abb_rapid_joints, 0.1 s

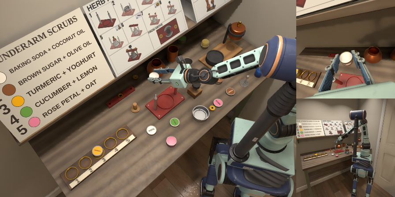R joints -25 14 60 127 -134 19 -50, 148 581 194, 20 82 -53, 97 -24 0, 46. Torso joints 255. Base. Camera -572 421 1174, 51 14 -85, 26 -97 0
MoveAbsJ [-25.1,14.0,60.3,126.8,-134.1,19.1,-50.2], vmax, fine, tool0;
g_MoveTo 46.1;
Set_torso [254.5];
Set_base [0.0,0.0,0.0];

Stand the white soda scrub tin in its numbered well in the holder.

MoveAbsJ [-33.7,17.5,57.7,123.6,-130.1,20.3,-55.8], vmax, fine, tool0;
g_MoveTo 40.3;
